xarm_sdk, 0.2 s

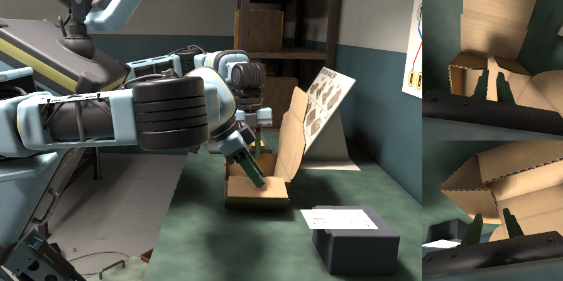R 532 -86 941, 58 1 -81, 5 100 5, 41. L 541 117 931, 8 -11 -99, 99 -6 9, 17. Base. Camera 421 -942 1253, 1 97 -26, 100 0 1
right.set_servo_cartesian([532.2, -85.8, 940.9, 176.3, 35.3, 174.9])
right.set_gripper_position(320)
left.set_servo_cartesian([541.2, 116.7, 930.9, 174.9, 5.9, 85.9])
left.set_gripper_position(131)
base.move(0.0, 0.0, 0.0)

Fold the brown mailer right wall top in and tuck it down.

right.set_servo_cartesian([532.1, -85.2, 936.1, 174.6, 34.8, 174.5])
right.set_gripper_position(355)
left.set_servo_cartesian([540.6, 116.4, 931.0, 174.8, 5.9, 85.9])
